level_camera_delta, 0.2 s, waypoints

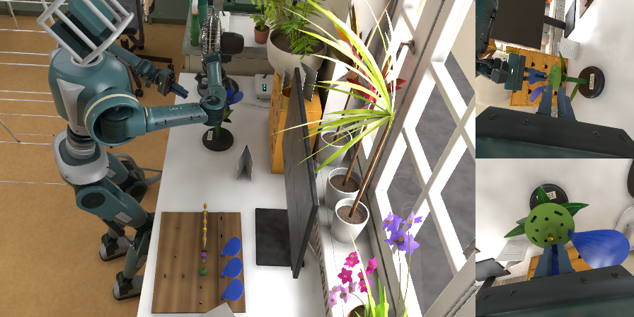R 13 1167 1460, 26 97 -2, 8 0 100, 13. L -158 1165 1511, 84 24 -48, -21 97 12, 11. Base. Camera 2111, 4 71 70, 100 -6 0

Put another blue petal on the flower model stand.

R501502499500500500495 L500500500 B500500500
